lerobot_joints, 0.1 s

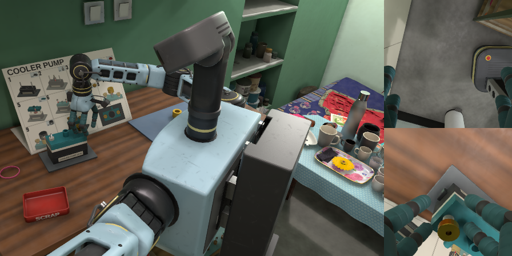R joints 80 38 -73 82 -100 98 119, 546 -202 116, 1 -1 -100, -23 97 -1, 36, tips 18 -26 131, 19 26 131, -19 26 131, -19 -26 131. L joints 30 119 -27 112 -65 86 -83, 337 472 221, 0 0 -100, 0 -100 0, 112, tips 19 66 131, 19 -66 131, -19 -66 131, -19 66 131. Torso joints 643. Base. Camera -160 576 811, 32 -78 -55, -89 -44 11
{"right_j1.pos": 79.5, "right_j2.pos": 37.9, "right_j3.pos": -73.5, "right_j4.pos": 81.9, "right_j5.pos": -100.2, "right_j6.pos": 98.5, "right_j7.pos": 118.8, "right_grip.pos": 32, "right_thumb_x.pos": 18.3, "right_thumb_y.pos": -26.2, "right_thumb_z.pos": 131.0, "right_index_x.pos": 18.6, "right_index_y.pos": 25.7, "right_index_z.pos": 131.1, "right_middle_x.pos": -18.6, "right_middle_y.pos": 26.3, "right_middle_z.pos": 130.9, "right_ring_x.pos": -18.6, "right_ring_y.pos": -26.5, "right_ring_z.pos": 130.8, "left_j1.pos": 30.4, "left_j2.pos": 119.2, "left_j3.pos": -27.5, "left_j4.pos": 112.0, "left_j5.pos": -64.5, "left_j6.pos": 86.3, "left_j7.pos": -83.3, "left_grip.pos": 100, "left_thumb_x.pos": 18.6, "left_thumb_y.pos": 66.1, "left_thumb_z.pos": 131.0, "left_index_x.pos": 18.6, "left_index_y.pos": -66.1, "left_index_z.pos": 131.0, "left_middle_x.pos": -18.6, "left_middle_y.pos": -66.1, "left_middle_z.pos": 131.0, "left_ring_x.pos": -18.6, "left_ring_y.pos": 66.1, "left_ring_z.pos": 131.0, "t1.pos": 642.7, "forward.pos": 0.0, "left.pos": 0.0, "turn_left.pos": 0.0}

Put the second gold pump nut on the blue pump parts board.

{"right_j1.pos": 78.7, "right_j2.pos": 36.2, "right_j3.pos": -72.2, "right_j4.pos": 81.1, "right_j5.pos": -101.1, "right_j6.pos": 99.4, "right_j7.pos": 147.3, "right_grip.pos": 32, "right_thumb_x.pos": 18.3, "right_thumb_y.pos": -26.2, "right_thumb_z.pos": 131.0, "right_index_x.pos": 18.6, "right_index_y.pos": 26.5, "right_index_z.pos": 130.7, "right_middle_x.pos": -18.6, "right_middle_y.pos": 26.7, "right_middle_z.pos": 131.3, "right_ring_x.pos": -18.6, "right_ring_y.pos": -26.9, "right_ring_z.pos": 130.8, "left_j1.pos": 30.4, "left_j2.pos": 119.2, "left_j3.pos": -27.5, "left_j4.pos": 112.0, "left_j5.pos": -64.5, "left_j6.pos": 86.3, "left_j7.pos": -83.3, "left_grip.pos": 100, "left_thumb_x.pos": 18.6, "left_thumb_y.pos": 66.1, "left_thumb_z.pos": 131.0, "left_index_x.pos": 18.6, "left_index_y.pos": -66.2, "left_index_z.pos": 131.0, "left_middle_x.pos": -18.6, "left_middle_y.pos": -66.2, "left_middle_z.pos": 131.0, "left_ring_x.pos": -18.6, "left_ring_y.pos": 66.2, "left_ring_z.pos": 131.0, "t1.pos": 642.8, "forward.pos": 0.1, "left.pos": 0.0, "turn_left.pos": 0.0}
